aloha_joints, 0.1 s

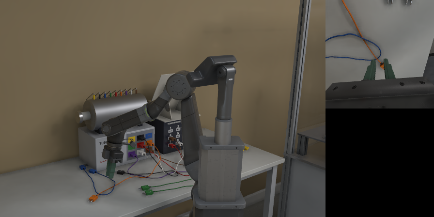R joints -72 23 93 9 57 -53, 232 412 94, -9 16 -98, -86 -50 -1, 19. Torso joints 330. Base. Camera -1227 217 781, 97 -2 -25, -2 -100 1
[-1.252, 0.395, 1.630, 0.159, 0.995, -0.924, 0.17, 0.330, 0.000, 0.000, 0.000]

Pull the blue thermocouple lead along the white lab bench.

[-1.277, 0.438, 1.643, 0.163, 0.955, -0.974, 0.17, 0.330, 0.000, 0.000, 0.000]
